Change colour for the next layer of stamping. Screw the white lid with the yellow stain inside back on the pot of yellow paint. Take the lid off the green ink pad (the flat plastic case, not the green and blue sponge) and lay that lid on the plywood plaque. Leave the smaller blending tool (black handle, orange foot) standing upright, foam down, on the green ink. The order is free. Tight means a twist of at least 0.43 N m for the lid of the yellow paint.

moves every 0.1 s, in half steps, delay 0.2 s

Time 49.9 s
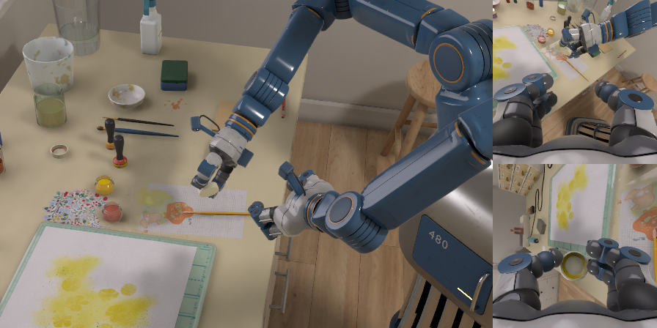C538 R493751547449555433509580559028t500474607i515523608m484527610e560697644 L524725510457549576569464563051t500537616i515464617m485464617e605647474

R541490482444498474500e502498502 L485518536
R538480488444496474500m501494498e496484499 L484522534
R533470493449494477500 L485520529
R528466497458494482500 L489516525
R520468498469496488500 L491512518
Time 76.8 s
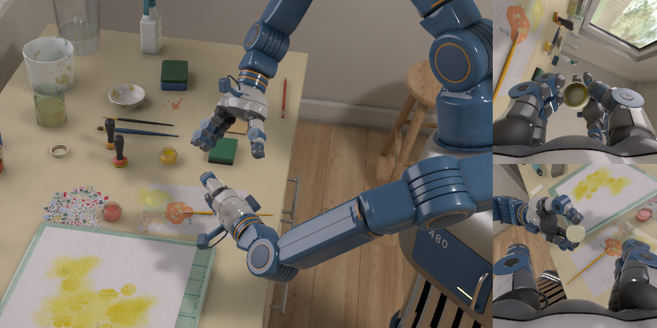C538 R504740565470561427425532557115t500428616i515570618m485570618e563647627 L497754546451504587461410481029t500528616i515479617m485473618e584704491

R498510488502504502500t500510499i500490499m500490499
R497510484502504502500t500510499i500490499m500490499
R497510484502504502500t500511500i500489500m500489500
R495512485505506503500t500511500i500488500m500488500
R495512485t500512500i500488500m500488500
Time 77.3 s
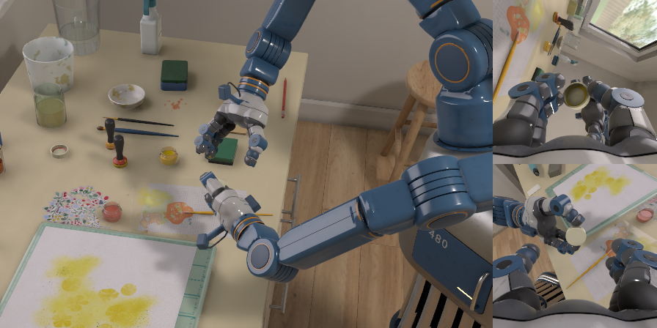C538 R503742562468562429426530560088t500444616i515554617m485555617e562649629 L497754546451504587461410481029t500528616i515479617m484474618e584704491

R497512482502502502500t500511500i500488500m500488500
R494514481502502502500t500502500i500499500m500499500
R494518481t500504499i500496499m500496499
R492518481500502500500t500504500i500496500m500496500
R490516480t500504500i500497500m500497500
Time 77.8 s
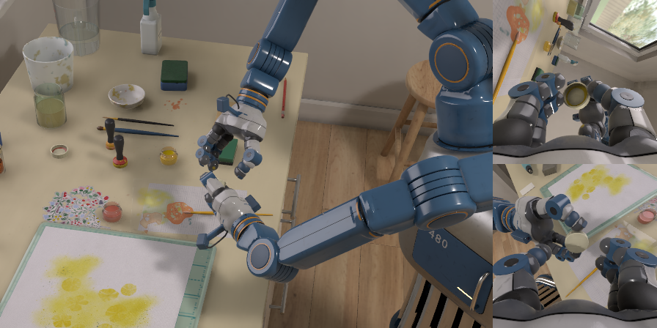C538 R502746557464564432427527563060t500458616i515540617m485540617e560656632 L497754546451504587461410481029t500528616i515479617m484474618e584704491

R491512485t500502500
R494508489t500502500i500499500m500499500
R497504493t500505499i500496500m500496500
R497502496t500502500i500499500m500499500
Rt500499500m500499500
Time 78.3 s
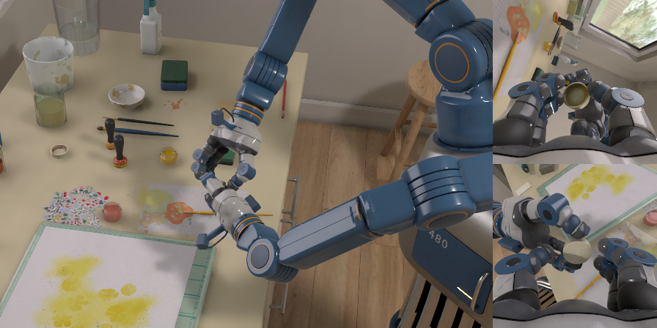C538 R499750553464564432428527564054t500461616i515538617m485538617e556664634 L497754546451504587461410481029t500528616i515479617m484474618e584704491

R500500500t500498500
hold
Lm502505498
Rt500503500i500497500m500497500
Rt500508500i500492500m500492500
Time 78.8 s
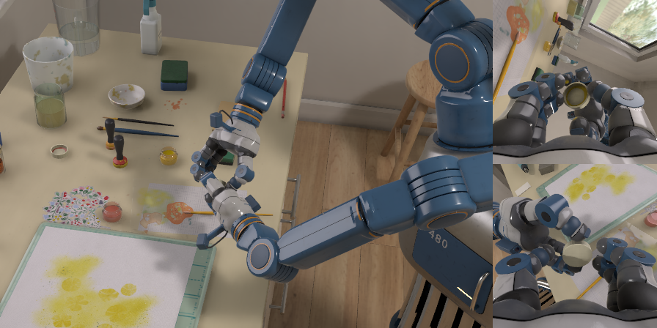C538 R499750552464564432428527564052t500462616i515537617m485536617e556665633 L497754546451504587461410481029t500528616i515479617m484474618e584704491

Rt500512500i500488500m500488500
Rt500512500i500488500m500488500
Rt500512500i500488500m500488500
Rt500501500i500499500m500499500
Rt500501498i500499498m500499498
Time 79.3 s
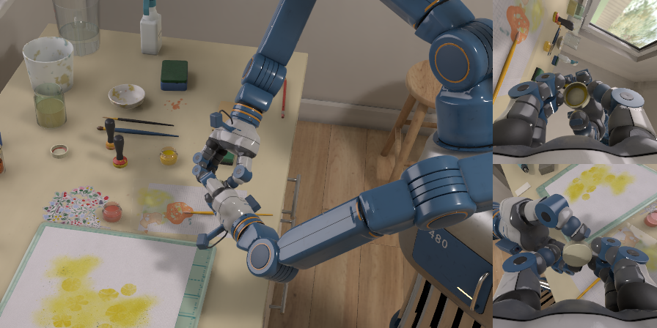C538 R499750552464564432428527564032t500473616i515527618m485526618e556665633 L497754546451504587461410481029t500528616i515479617m485474618e584704491

Rt500504496i500496497m500497497
Rt500506496m500496497
Rt500507497i500494498m500494498
Rt500506498
Ri499494498
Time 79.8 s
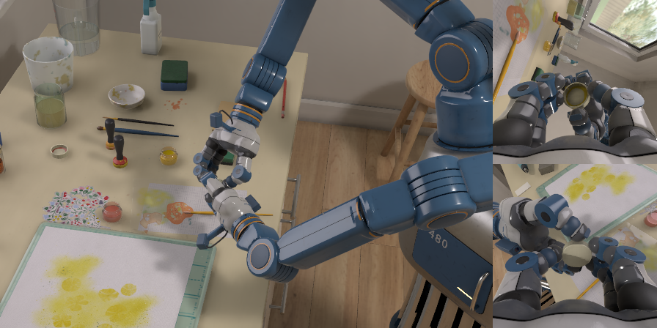C538 R499750552464564432428527564030t500474615i515526617m485526617e556665633 L497754546451504587461410481029t500528616i515479617m484474618e584704491

hold
Rm501495498
hold
hold
R502498502
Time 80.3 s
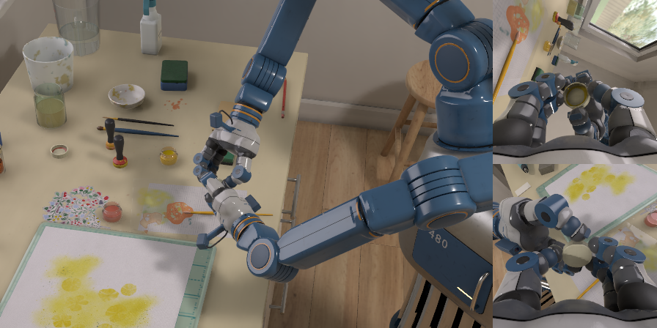C538 R499750552464564432428527564029t500474615i515526617m484525617e556665633 L497754546451504587461410481029t500528616i515479617m484474618e584704491

hold
hold
Lt500496498
Lt500495498i500501499m502506498
Lt500498499i500501500m501503499
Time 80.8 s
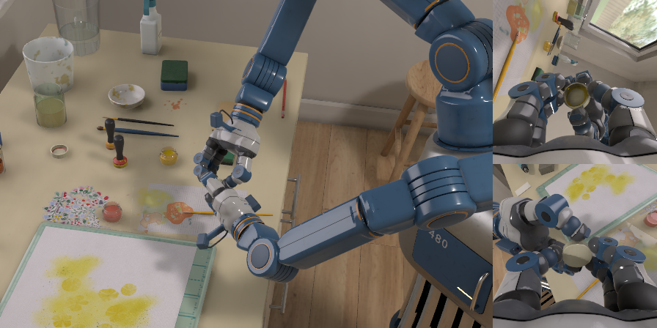C538 R499750552464564432428527564029t500474615i515526617m484525617e556665633 L497754546451504587461410481029t500528616i515479617m484474617e584704491

Lt500501500i500499500m500501500
Lm500499500
Lt500502500i500497500m501498500
Lt500503500i500497500m501497500
Lt500503500i500496500m501497500
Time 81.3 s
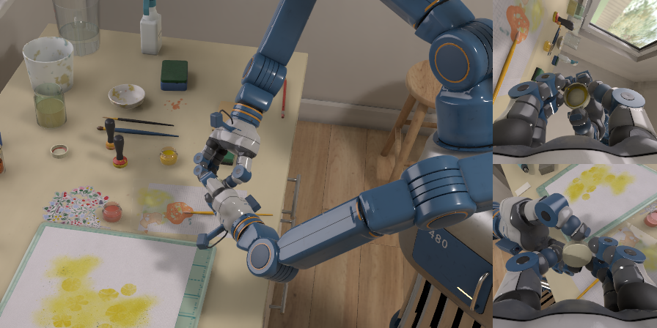C538 R499750552464564432428527564029t500474615i515526617m485525617e556665633 L497754546451504587461410481030t500529616i515479616m483473618e584704491

Ri498494498m502495498 Lt500508500i500489501m501492500
Li500488501
Lt500506500
Li500493500
hold
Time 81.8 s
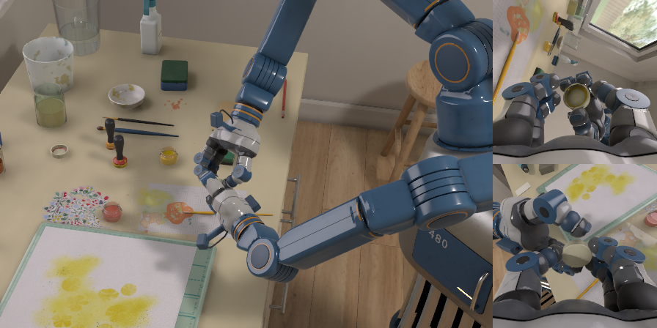C538 R499750552464564432428527564029t500474615i515526617m485525617e556665634 L497754546451504587461410481044t500535616i515470617m485467618e584704491

hold
hold
R502498500
R503494504 L500502498
R506490511 L497506493
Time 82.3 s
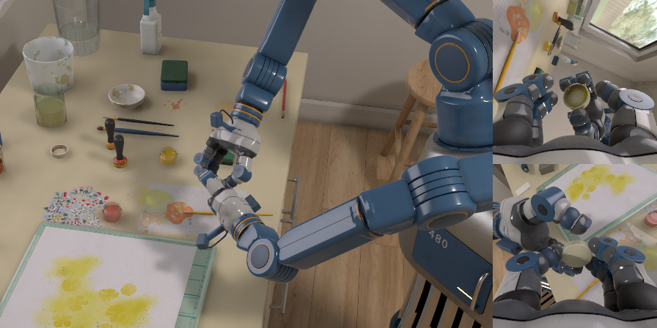C538 R499750552464564432428527564029t500474615i515526617m485525617e556665634 L497754546451504587461410481052t500538616i515464617m485464618e584704491

R510484518 L497508482
R516478528502496502500 L499508474
R514476532507488507500 L503502465
R507476535515478513500 L510492455
R499480535524468520500 L513482453504500497500
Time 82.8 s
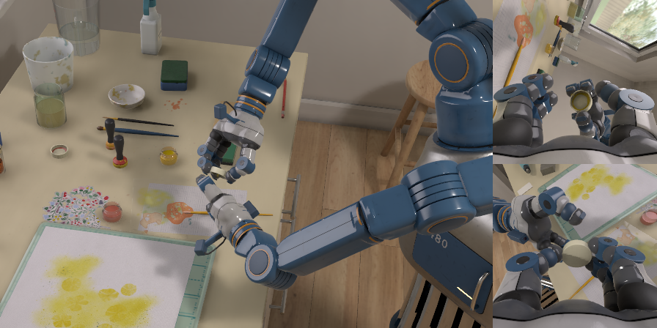C538 R501747556464564432427526563029t500474615i515526617m485525617e559658632 L496755543451504587461410481052t500538616i515463617m485464618e584707491

R491486536534456526500 L515476460509502496500
R485490538538446529500 L513472473515504493500
R483492538543442532500 L511472486522506488500
R483492538543440534500 L509472496528506484500
R481494538543438532500 L509472502533508483500
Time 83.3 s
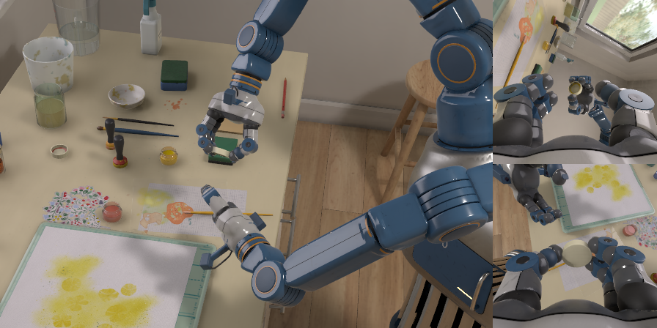C538 R500742567474575439405492531029t500474615i515526617m485525617e560642618 L500750532452498588456414475052t500538616i515463617m485464618e586703482

R479498539540436529500 L507474507535508483500
R479502537538434525500i497494498m503495498 L506474509535508483500
R477504537534430520500 L506474509535508483500
R474508536532428516500 L508474509535510483500
R472512536531426512500 L508474511535510483500
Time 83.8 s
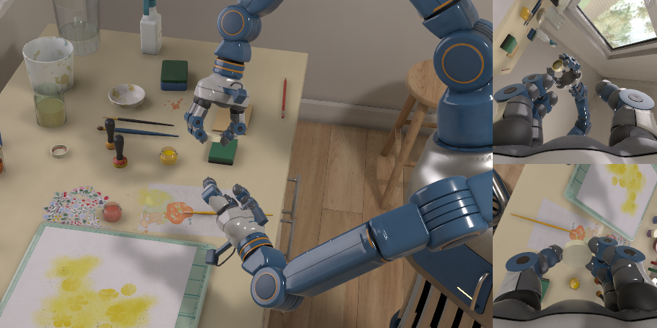C538 R494741576481587455411466471029t500474615i515526617m485525617e559639613 L501743533456480588442431456052t500538616i515463617m485464618e587707483

R472514536531426512500 L506472511535508483500
R472514534531426512500 L506472509535508483500
R472514534531426510500 L508472509533508483500
R472516534529426511500 L507474507533508483500
R472518532524424510500 L507474507535508483500e499500504
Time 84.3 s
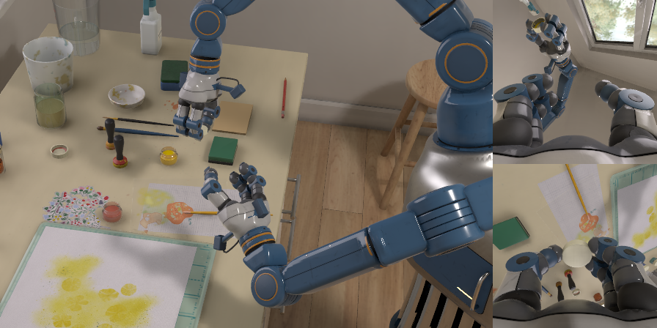C538 R487744586494596474458474413029t500474615i515526617m485525617e551646610 L503736535458458581429459442052t500538616i515463617m485464618e587712485

R473520528520422508500 L507474507535508481500
R474520525514422508500 L508472509535508481500
R476522523509420504500 L507472507533508483500
R476526525509420502500 L507478507528508486500
R476530523509420502500 L505484505522506490500
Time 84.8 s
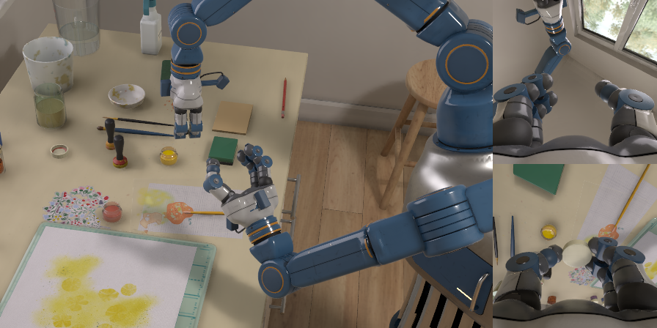C538 R479749594497600492530493405029t500474615i515526617m485525617e545655609 L505729537455441567420492440052t500538616i515463617m485464618e587712484

R476528521507418503500 L505488505515504493500
R478526521506422501500 L503492504509502496500
R481522520504432501500
R486516513504448501500
R489510508504464501500
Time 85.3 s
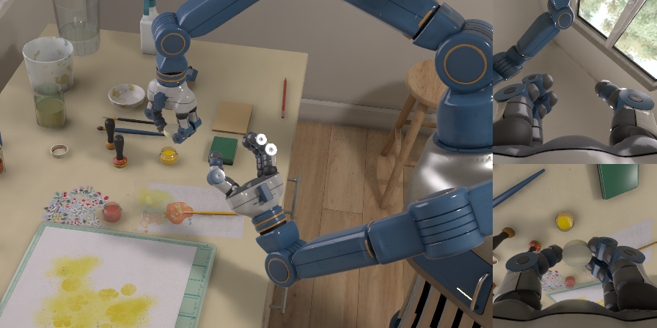C538 R472757600500600498588499452029t500474615i515526617m485525617e540667611 L506725539452434558418511444052t500538616i515463617m485464618e587712484

R494504503502480502500
hold
hold
R500498500500500500500
hold
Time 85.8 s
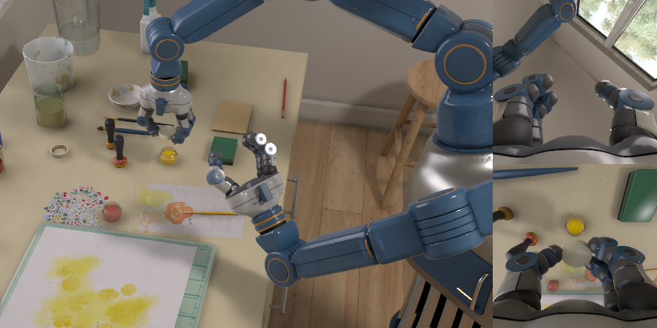C538 R470760602500600500598501480029t500474615i515526617m485525617e539671611 L506725539452434558418511444052t500538616i515463617m485464618e587712484

R500500500
R500504502
R501508504
R501518506
R500528512
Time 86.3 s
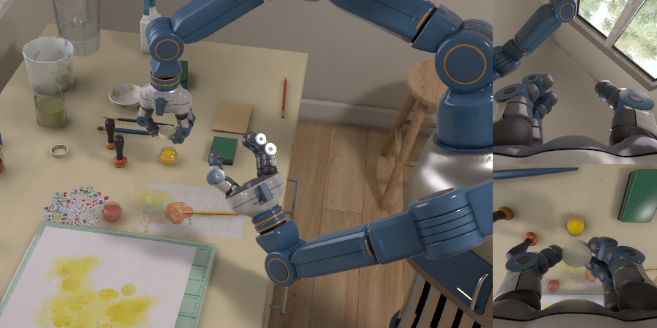C538 R470760602500600500598500480029t500474615i515526617m485525617e539672611 L506725539452434558418511444052t500538616i515463617m485464618e587712484

R501536514
R500540512
R502536510
R501528506
R501520504
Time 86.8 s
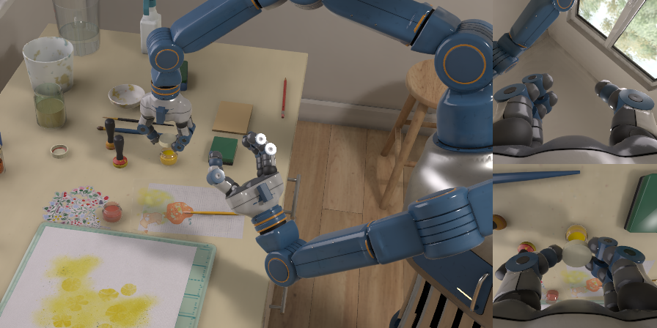C538 R470768605500600500598500480029t500474615i515526617m485525617e538677612 L506725539452434558418511444052t500538616i515463617m485464618e587712484

R500512502
R500506500
hold
hold
hold
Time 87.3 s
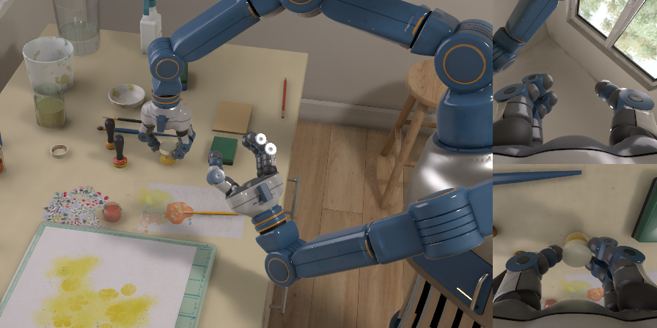C538 R470773606500600500598500480029t500474615i515526617m485525617e537681612 L506725539452434558418511444052t500538616i515463617m485464618e587712484

hold
R500504500
R500508500
R500510500
R500500500
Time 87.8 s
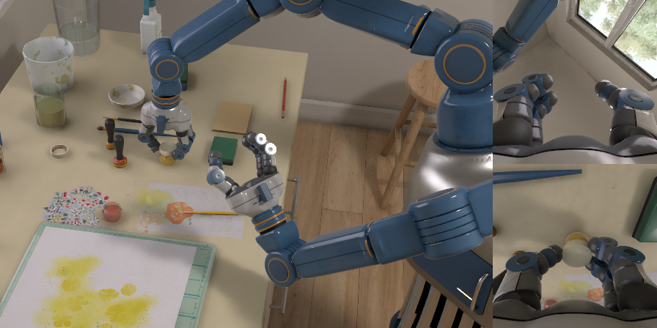C538 R469774605500600500598501480029t500474615i515526617m485525617e537681611 L506725539452434558418511444052t500538616i515463617m485464618e587712484

Rt500505498i497494497m504496499
hold
hold
hold
hold
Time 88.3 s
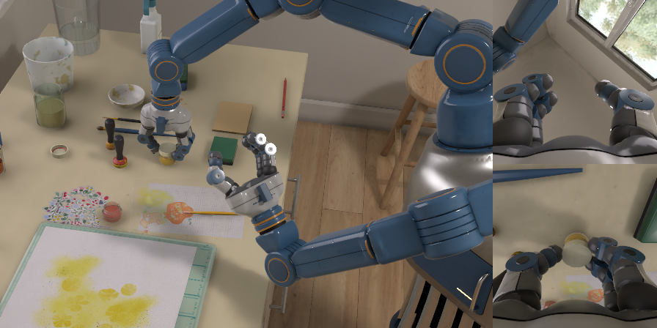C538 R469774605500600500598500480029t500473615i515525617m485525617e537682611 L506725539452434558418511444052t500538616i515463617m485464618e587712484

Rt500508497i497492497m503494498
R500502502t500514493i497487494m503489495
R500504502t500518490i497484492m503486493
R500506500m503486493
R500506500t500517491
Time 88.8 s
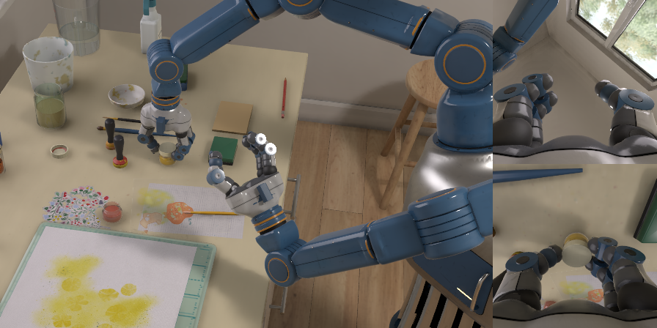C538 R469774605500600500598500480028t500474615i515525616m485524617e537682611 L506725539452434558418511444052t500538616i515463617m485464618e587712484

R502508500
Ri496484492
hold
hold
R500508500
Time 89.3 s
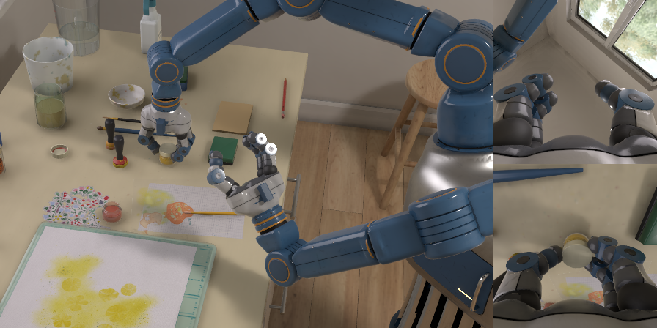C538 R469775605499600500598501480026t500475614i516525616m485523616e536683611 L506725539452434558418511444052t500538616i515463617m485464618e587712484

hold
hold
hold
hold
R502508500
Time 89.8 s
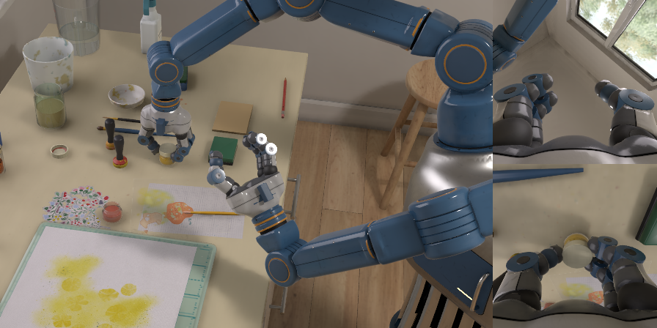C538 R469775605500600500598501480026t500475614i516525616m485523616e536683611 L506725539452434558418511444052t500538616i515463617m485464618e587712484

R502510500
R500512500500522500500
R500512502500560500500
R500512502500586500500t500516492i494484493m505487495
R500512502500596500500
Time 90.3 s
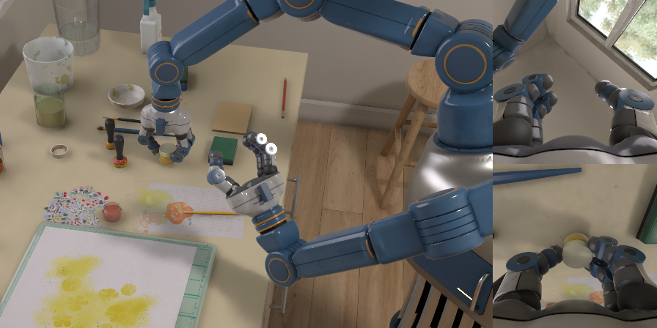C538 R469775606499600500597501474026t500475614i516525616m485523616e536683611 L506725539452434558418511444052t500538616i515463617m485464618e587712484

R500512502498598500500
R500512502500596500500
R500512502500596500500
R500512502500598500500
R502512502500598500500
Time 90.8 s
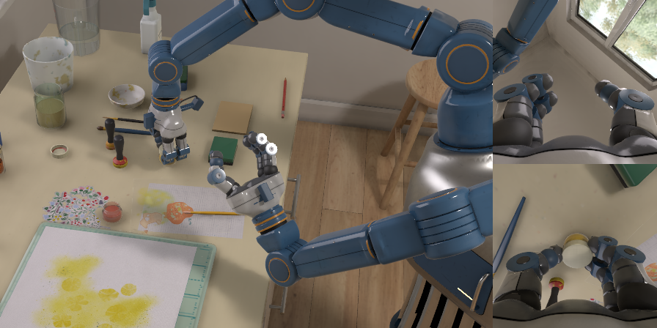C538 R469775606500600500543500410026t500475614i516525616m485523616e535681608 L506725539452434558418511444052t500538616i515463617m485464618e587712484

R502512502500596500500
R502514502500596498500
R502512502500598498500i493484492m505487494
R504512501502598500500
R504512501502596500500
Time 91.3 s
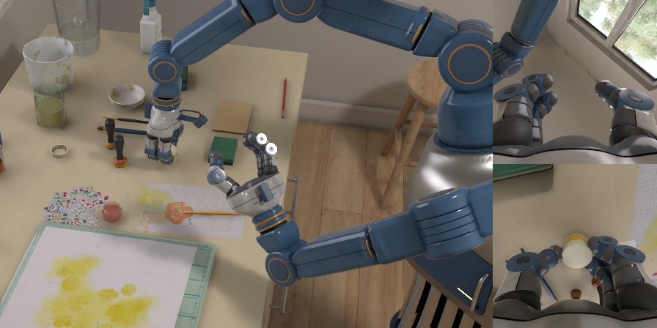C538 R469775607500600500456500410026t500475614i517524616m485523616e534680604 L506725539452434558418511444052t500538616i515463617m485464618e587712484

R504512501500596498500
R504514501500598498500
R504512501500598498500
R504512501500598498500
R504514501500598498500i492484492
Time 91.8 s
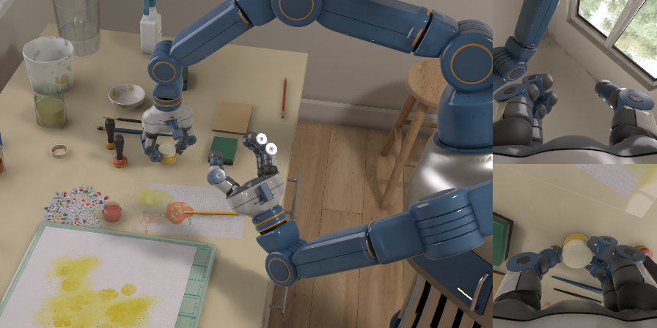C538 R470776607500600500401500488026t500475614i517524616m485523616e533678598 L506725539452434558418511444052t500538616i515463617m485464618e587712484

R504512501500596498500
R504512499500596498500
R504514499500598498500
R504514499500598498500
R504514497500598498500
